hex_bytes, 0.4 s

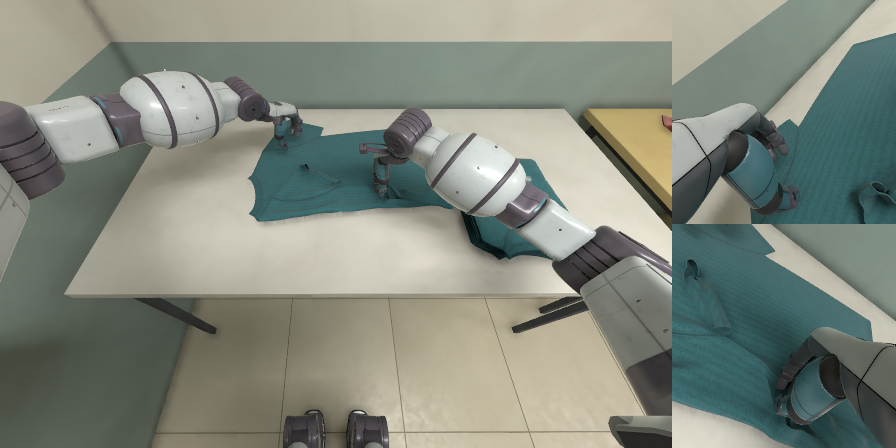R 142 608 539, 1 96 -29, 0 29 96, 10, tips 21 43 153, 30 73 155, 6 73 154. L -160 569 741, 5 99 9, -44 10 -89, 50, tips 22 -22 153, 30 -93 155, 6 -93 154. Base. Head 0 56. Camera 1437, 0 83 56, 100 0 0

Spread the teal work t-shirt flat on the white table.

80180480B800800800EA28008008008008008008008008007A490292076180779C936800800800800800800800800800800800800800800
